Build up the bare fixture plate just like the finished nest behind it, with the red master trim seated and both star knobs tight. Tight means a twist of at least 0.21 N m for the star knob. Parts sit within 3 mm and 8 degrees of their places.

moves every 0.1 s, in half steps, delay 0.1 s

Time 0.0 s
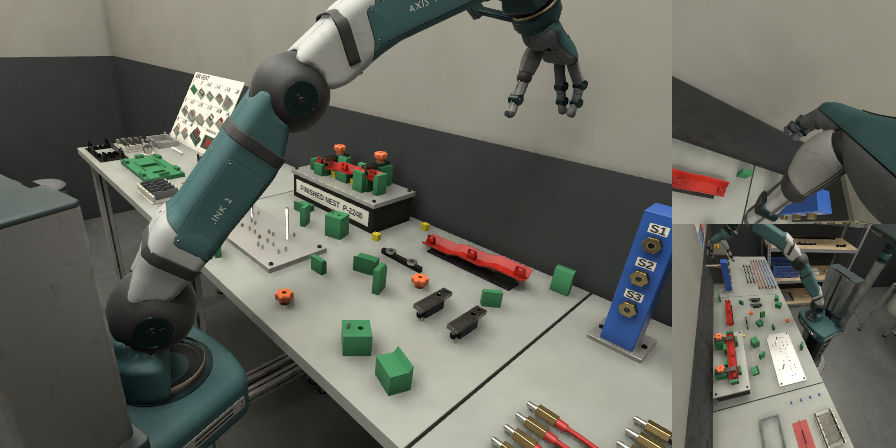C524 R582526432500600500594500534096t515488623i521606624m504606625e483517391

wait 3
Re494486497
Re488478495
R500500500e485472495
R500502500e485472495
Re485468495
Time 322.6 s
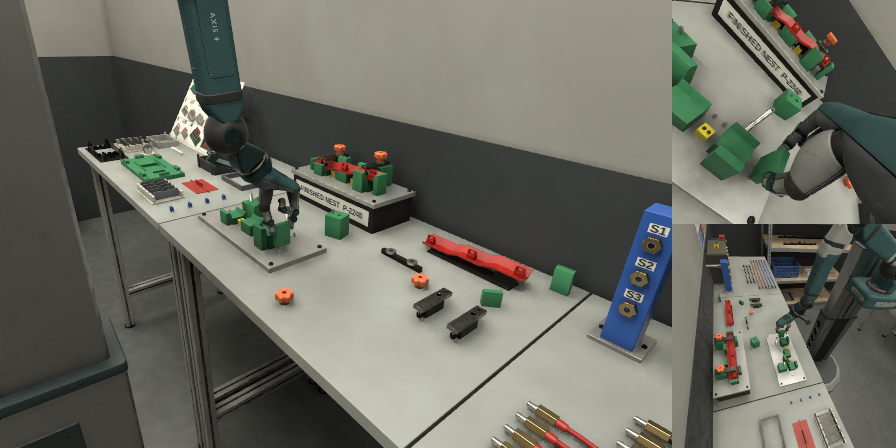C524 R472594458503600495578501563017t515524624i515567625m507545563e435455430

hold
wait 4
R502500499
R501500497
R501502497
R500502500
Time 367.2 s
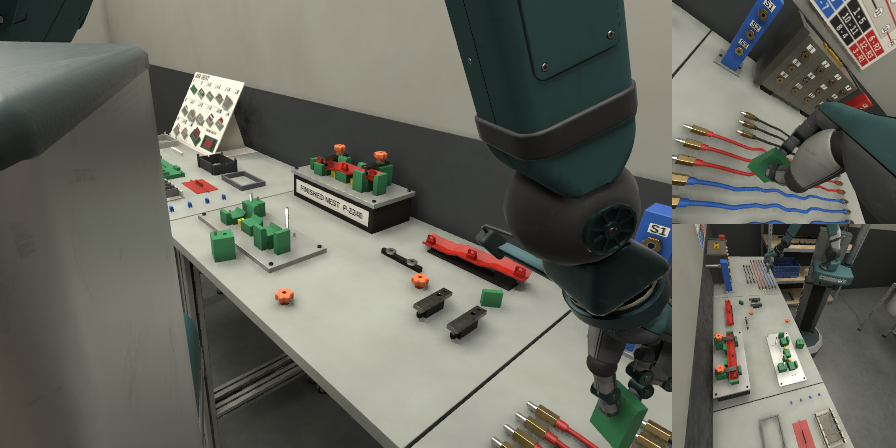C524 R562573330507600496595495529002t517534624i516557625m507545562e486447310

B494500563
B495500553
B496500542
R500500500 B498500528
B499500513
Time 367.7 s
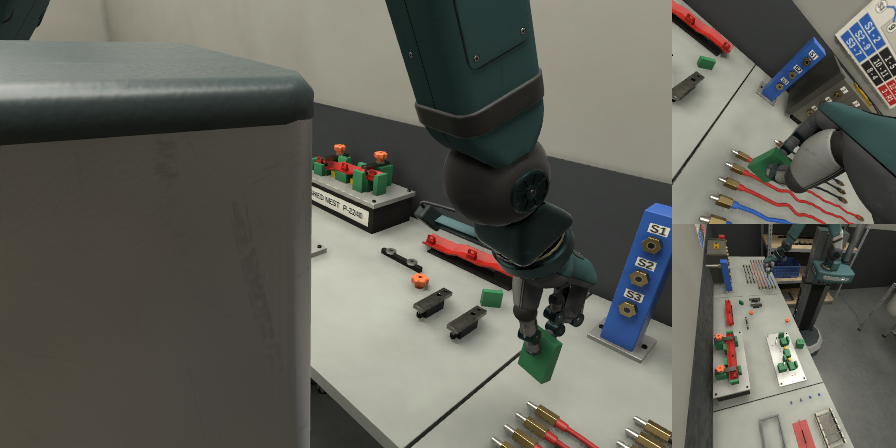C524 R553573346508600497589495546001t517534624i516557625m507545562e482447313

R502500499 B503500504
B509500501
B518500502
B526500504
B534500507
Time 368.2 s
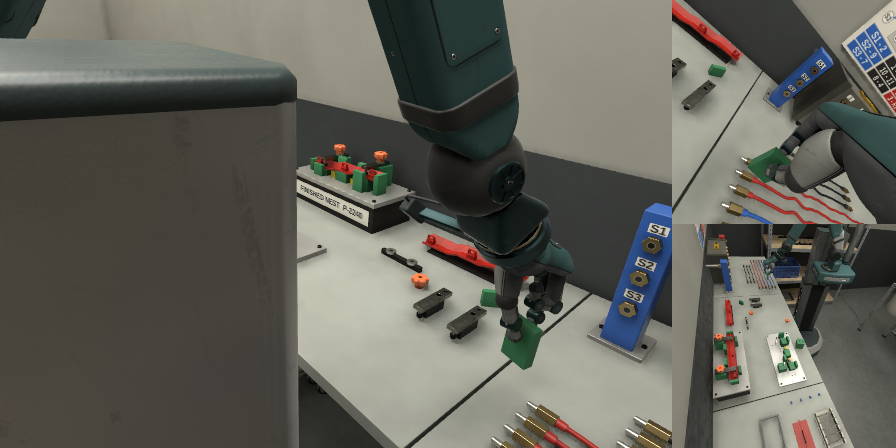C524 R550573353508600497588495547001t517534624i516557625m507545562e479447319

R498500501 B541500509
B549500510
B555500511
B560501513
B565501515
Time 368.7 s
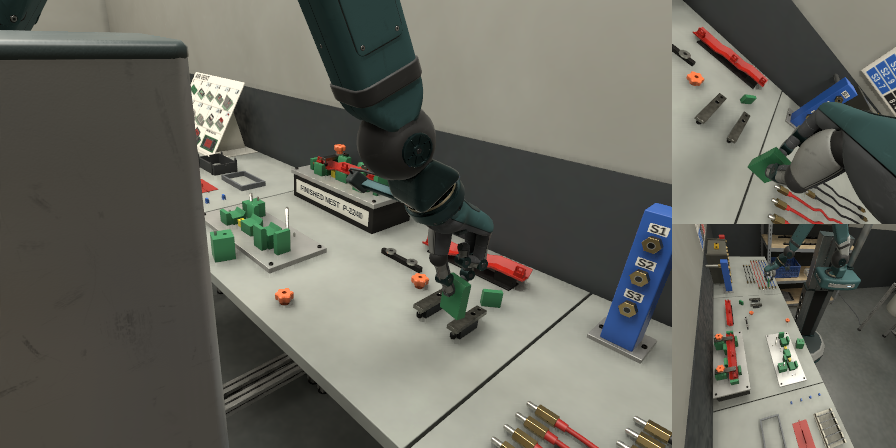C524 R534573379508600497586495550001t517534624i516557625m507545562e465447342

B569501514
B572501514
B574501516
B576501516
B577501516
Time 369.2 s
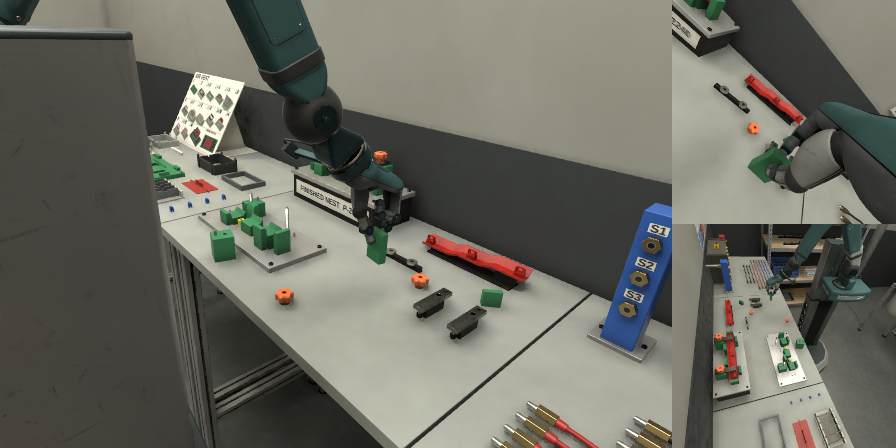C524 R511573415508600498583495555001t517534624i516557625m507545562e443447374

Rt500514495 B575501516
B573501516
B571501515
B568501514
B563501513
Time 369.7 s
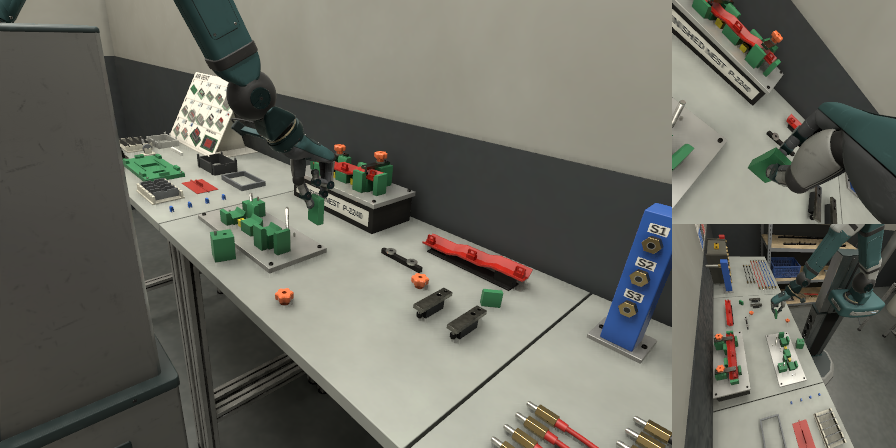C524 R485573450508600498580495559001t516534624i516557625m507545562e420447406

B558501512
B552501510
B545500509
B538500507
B531500507
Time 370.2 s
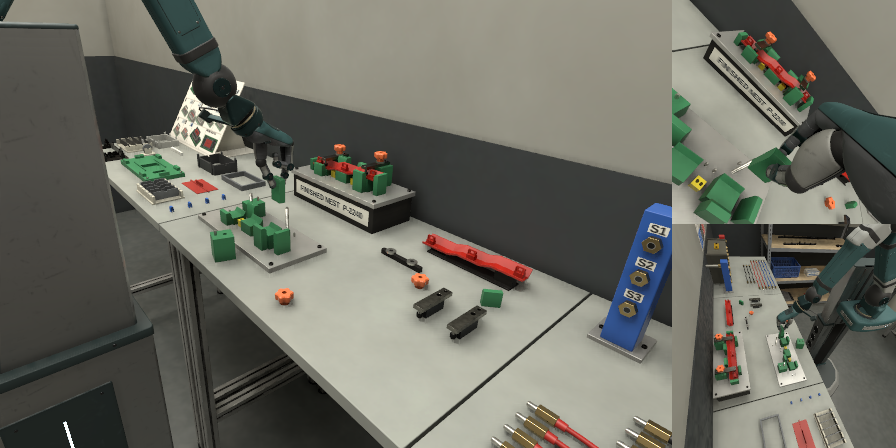C524 R466573473508600498578495562001t516534624i516557625m507545562e403447427

B523500506
B514500503
hold
hold
hold
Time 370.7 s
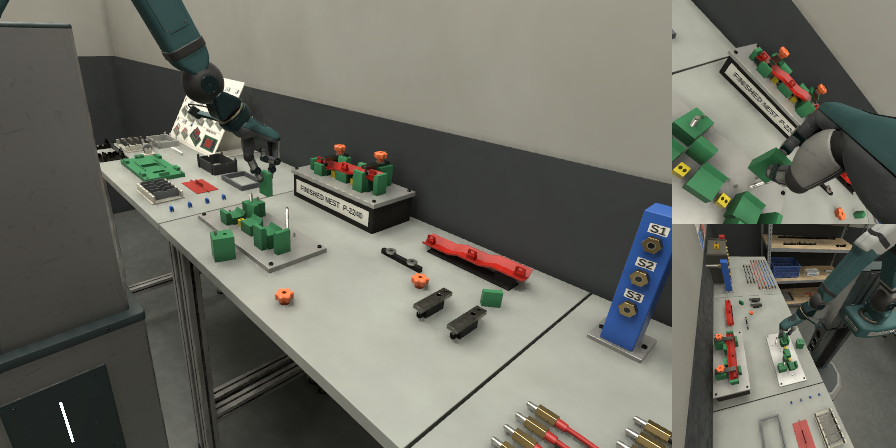C524 R461573479508600498578495563001t516534624i516557625m507545562e398447432

hold
hold
R504512500
R508524502499500498500
R510538506499498498500
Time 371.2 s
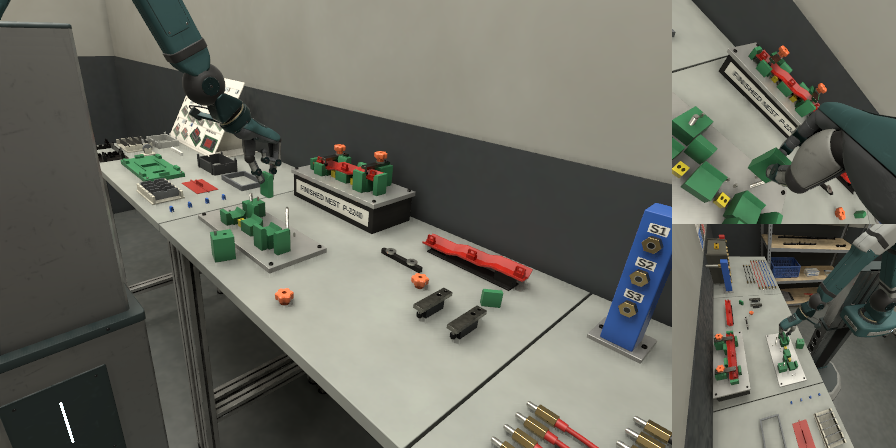C524 R462575479508600498577495563001t516534624i516557625m507545562e400449433

R508544507501498497500
R506550503
R504550502
R502546499
R499538498
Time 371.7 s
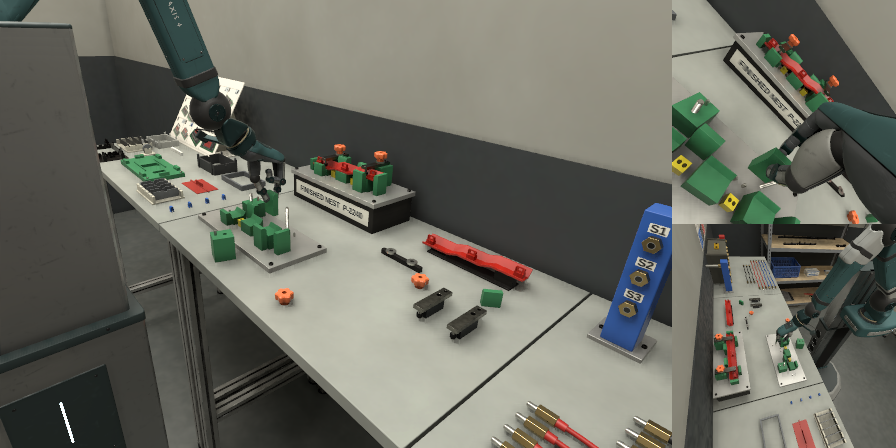C524 R464588480510600498577494564001t516534624i516557625m507545562e409456440

R499528498
R499520498
R499514498
R497512499
R496508498
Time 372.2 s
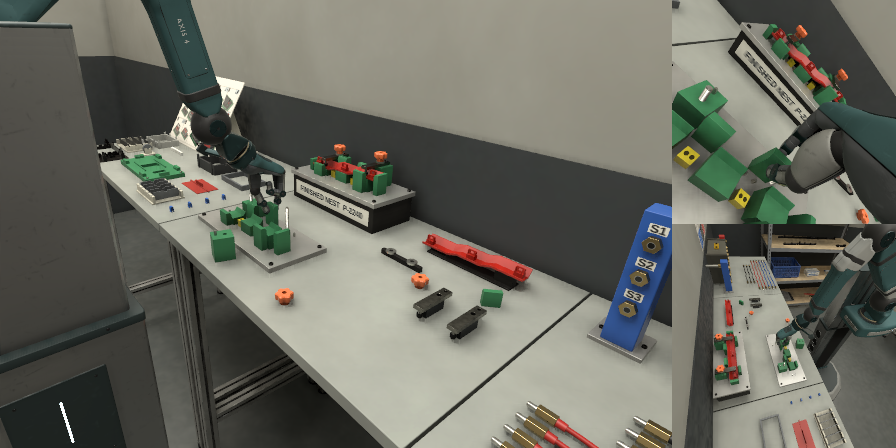C524 R463593480510600498577494564001t516534624i516557625m507545562e413460442

R496506498
R496506498
R497506499
hold
hold
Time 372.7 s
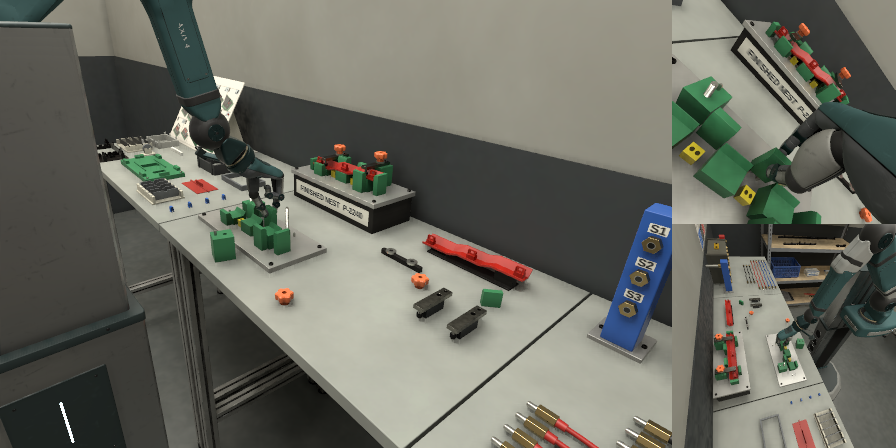C524 R463594480510600499577493564001t516534624i516557625m507545562e414460442

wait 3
R501500497499500498500
R500502496
R498504497
R499506498500500500500
R500506500
hold
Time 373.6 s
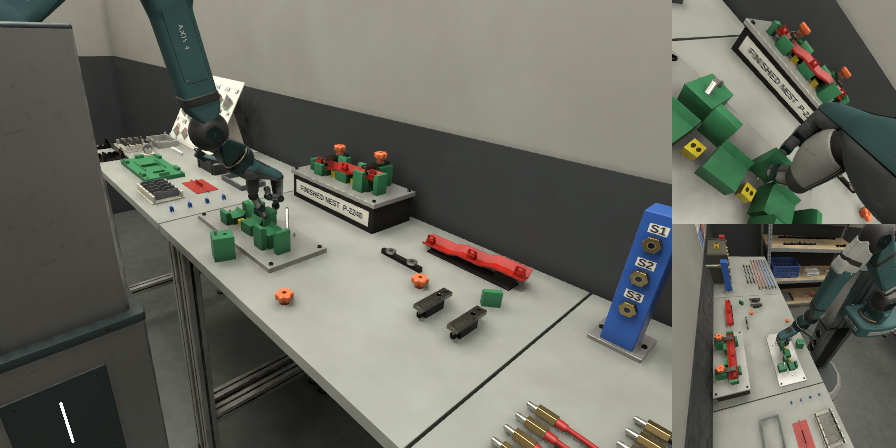C524 R463595479510599498577493564001t516534624i516557625m507545562e414461443

R501502502
hold
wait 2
R500500500
R498502501
hold
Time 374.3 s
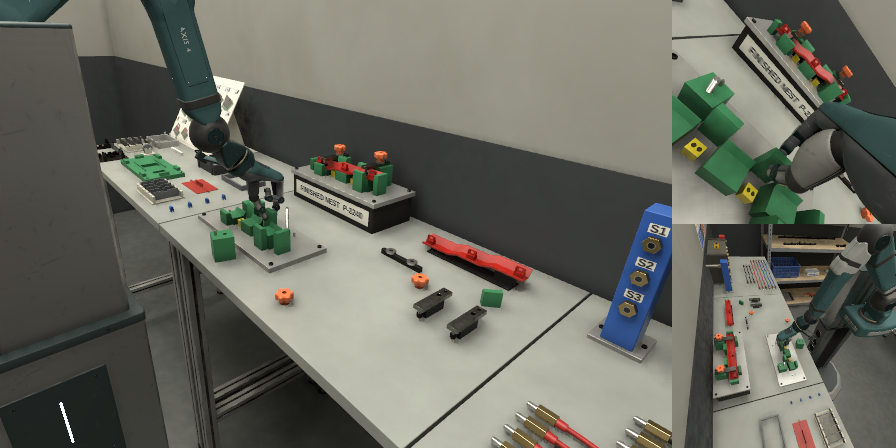C524 R463596479510599498577493564001t516534624i516557625m507545562e415462443

R500504500
hold
R500504500
hold
R500502500
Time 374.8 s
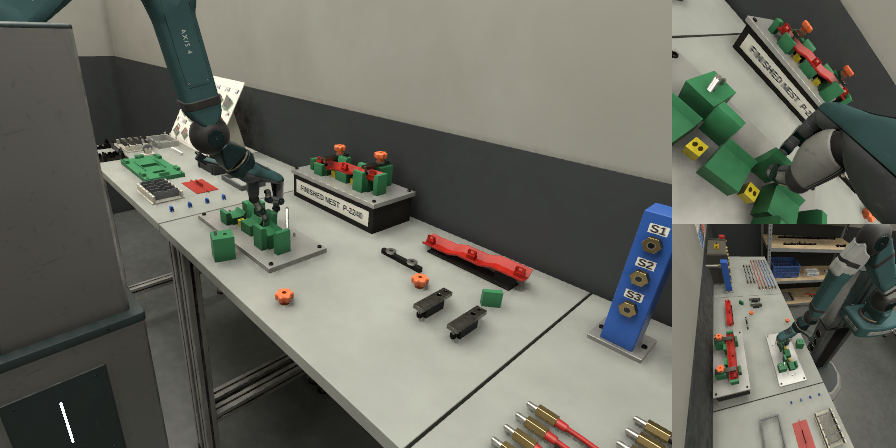C524 R463597479510599498577493564001t516534624i516557625m507545562e415462443

R500502500
hold
R498502501
R498504501
R500504500
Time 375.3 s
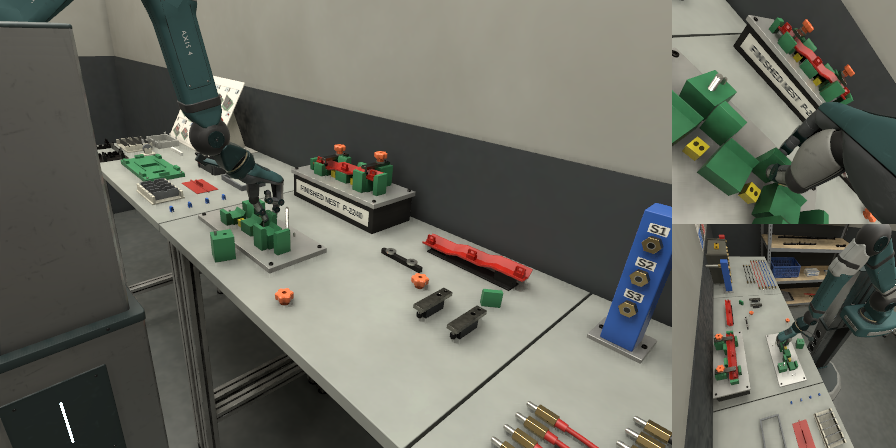C524 R463597479510599498577493564001t516534624i516557625m507545562e416463444

hold
R500502500
hold
hold
hold
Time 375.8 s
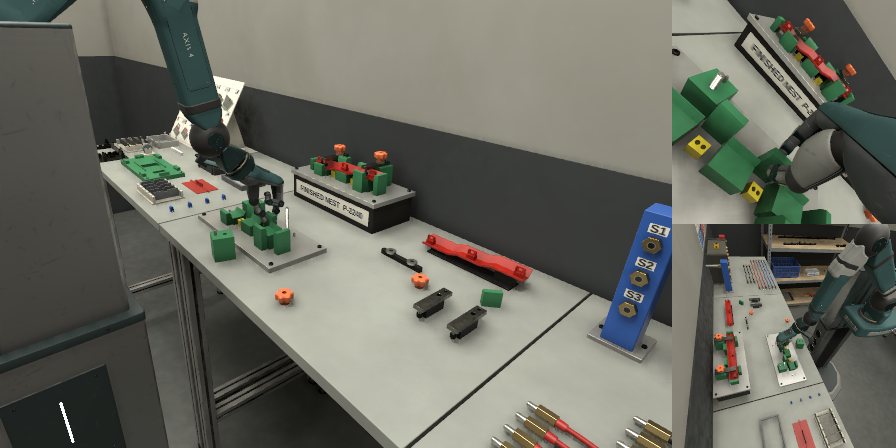C524 R463598479510599498577493564001t516534624i516557625m507545562e416463444

Rt501507498i501493498
R502498499t501500500i500499500
Rt500498500i500502500
Rt500496500i500504500
Rt499494500i499507500m500500502
Rt499494500i499507500m500497504
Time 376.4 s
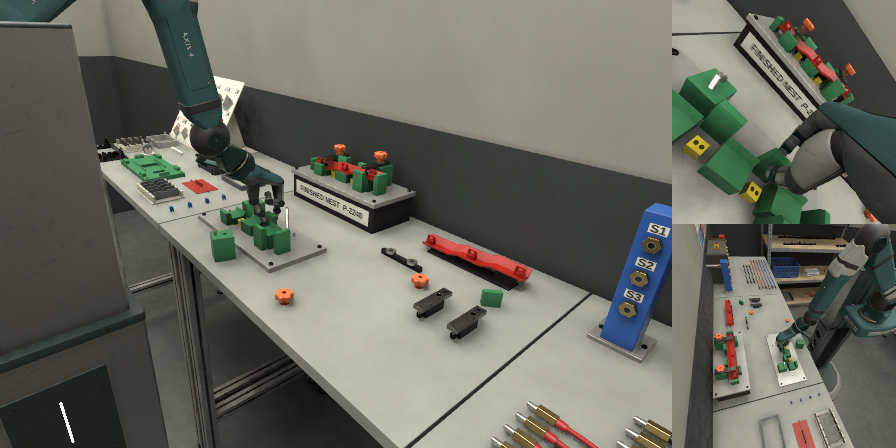C524 R463598479510599498577493564006t516531624i516561626m507545562e416463444

Rt500497500m500499507
Ri500502500m500500504
Rm500500503
Ri500499500m499501504
hold
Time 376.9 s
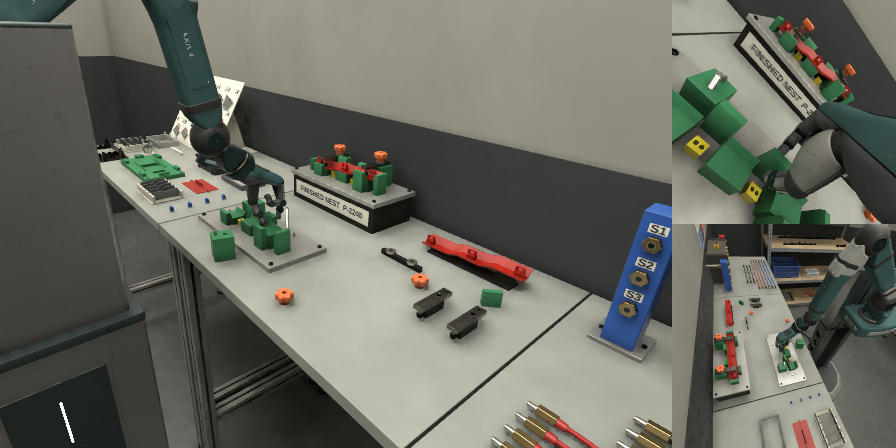C524 R463598479510599498577493564013t515527624i515567626m507543569e416463444

Rm500501504
hold
Rm500500502
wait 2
R500496500
R500488500
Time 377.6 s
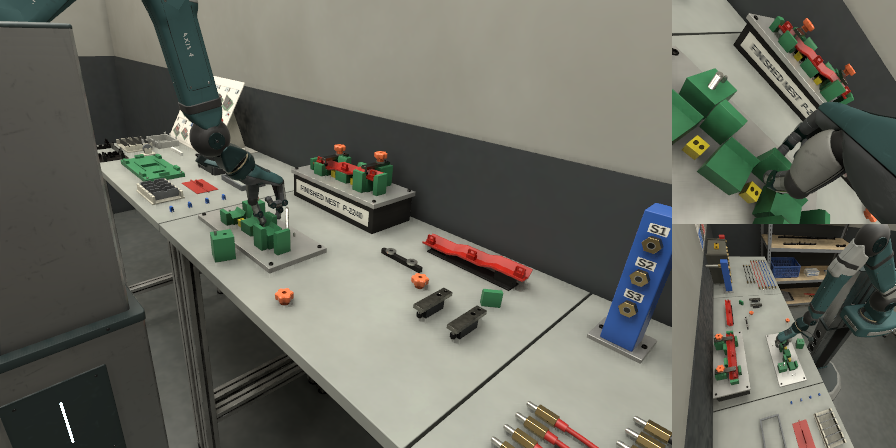C524 R463598479510599498577493564013t515527624i515566626m506544574e416463444

R497468499
R497448499i500501500
R507426496503504501500
R521416488505512504500t500497501i500503500
R544430477508522507500
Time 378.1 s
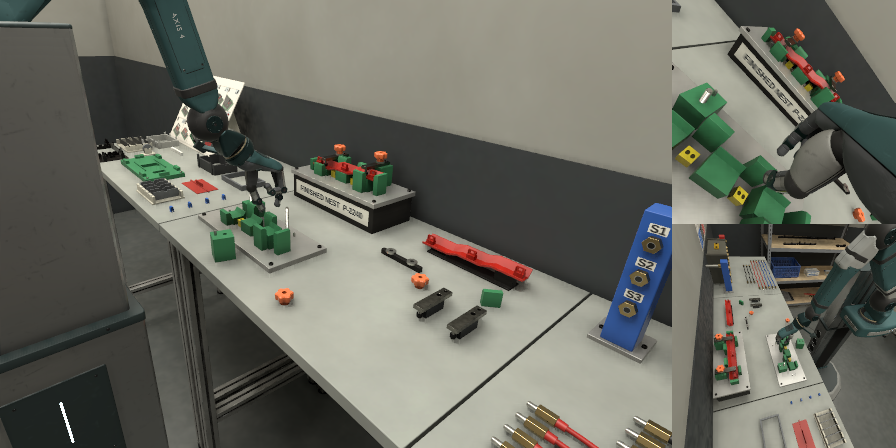C524 R464585479510599499578492562013t515527624i515567626m506544574e407453437

R565454469511532507500t500495500i500504500
R578478471515536510500
R581490481517536509500t500496500i500504500
R586500497518534508500
R592506512519532510500t500497500i500504500
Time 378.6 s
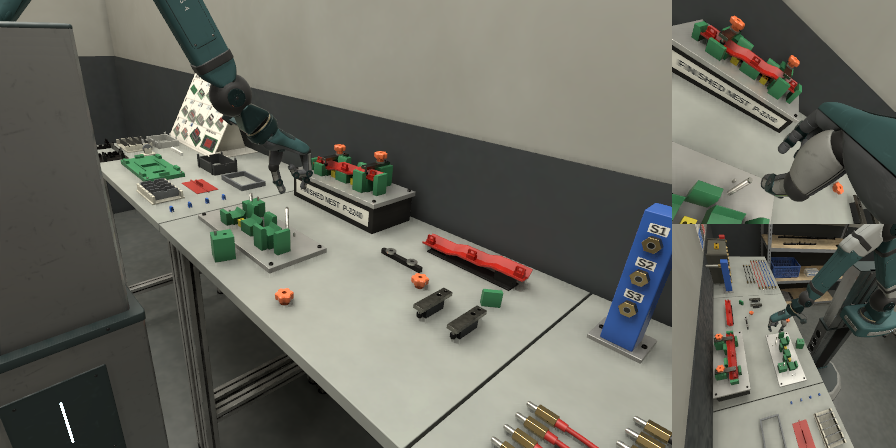C524 R480577474503599510593494537022t515521624i515572626m506544574e411454433

R600514521519532510500
R601518523519532510500t500497500i500503500
R592518523520530507500
R577514522517524506500t500497500i500502500
R560510516514518504500t500498500
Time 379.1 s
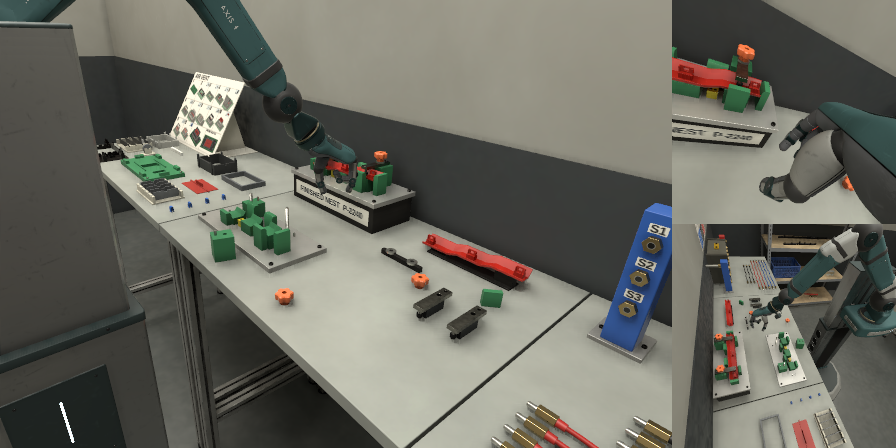C524 R504580481499596526599498510027t515518625i515576626m506544574e424466436

R542504508508512502500t500499500
R520502502505506501500
hold
hold
hold
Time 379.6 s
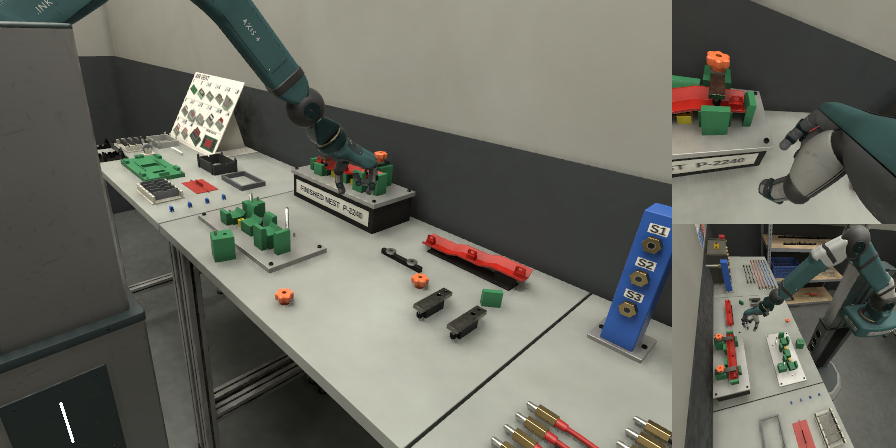C524 R511581483499595532600500502029t515516625i515577626m506544574e427470437

hold
hold
R500498500500500500500
hold
hold
R499500498
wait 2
B493500497
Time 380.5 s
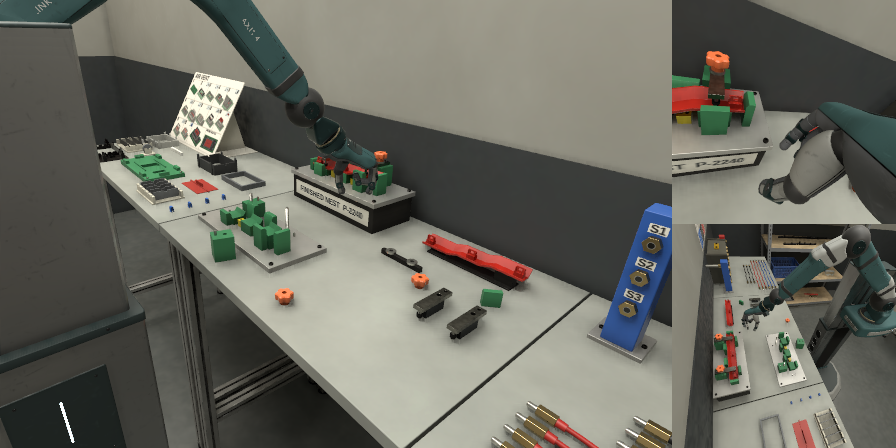C524 R511581483499595532600500502029t515516624i515577626m506544574e426469437

B480500491
B465501484
B453501477
R503500498 B443501473
B438502472
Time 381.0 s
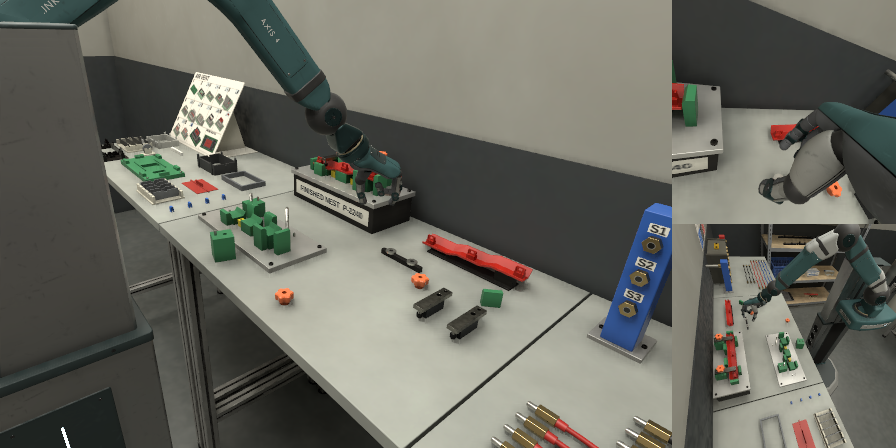C524 R527581460501595531600500496029t515516625i515577626m506544574e440470419

B436502470
B437502471
B442501475
B451501478
B462501483
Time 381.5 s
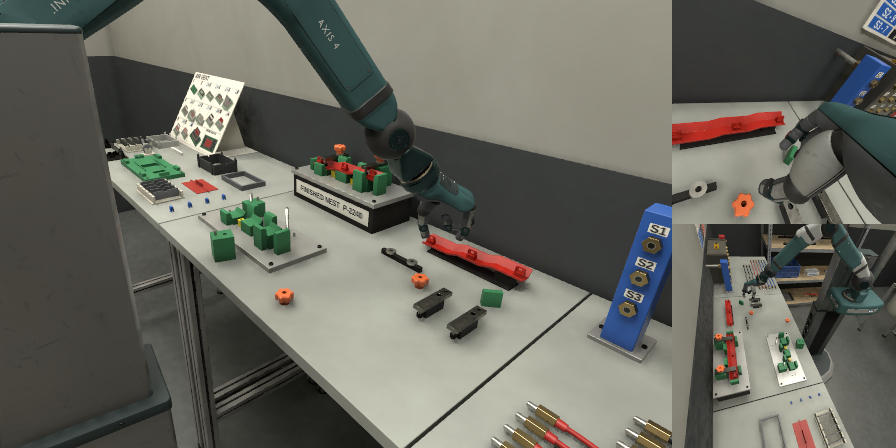C524 R553581418504595531599500486029t515516625i515577626m506544574e460470389

R497500502 B477501489
hold
hold
hold
hold
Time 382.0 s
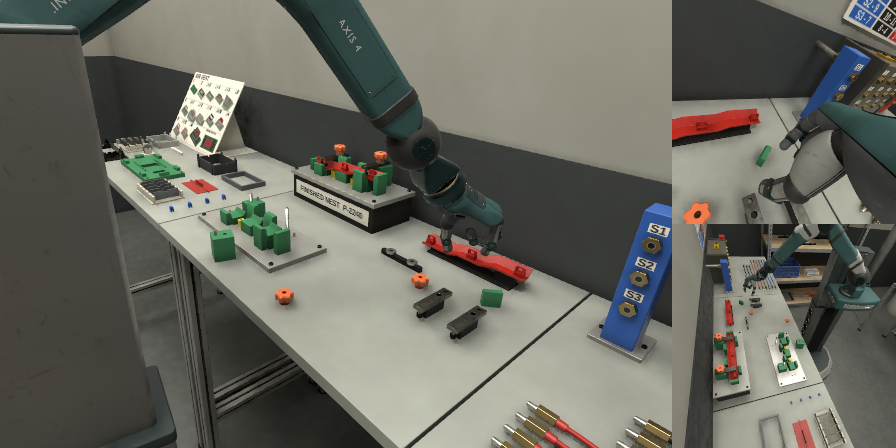C524 R555581414505595531599500485029t515516625i515577626m506544574e464470383

hold
hold
hold
hold
R514506501
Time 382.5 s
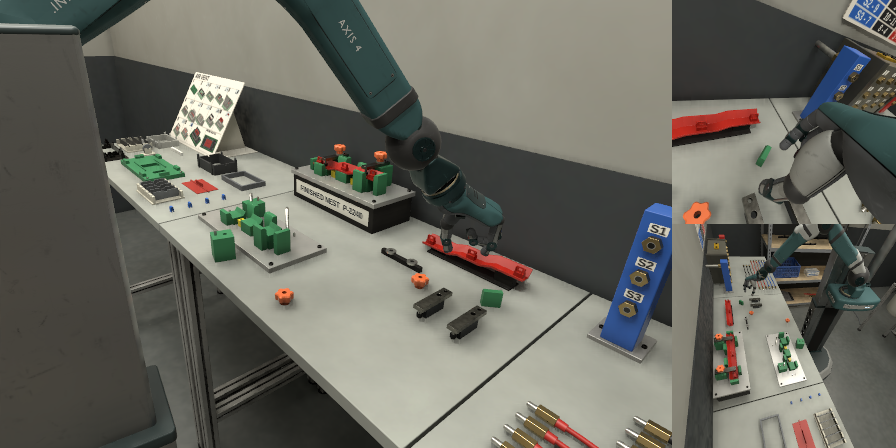C524 R555581413504595531599500485029t515516625i515577626m506544574e464470383

R530514504502502499500
R548522507503504501500
R558526508504506500500
R558536508
R551544505503504498500
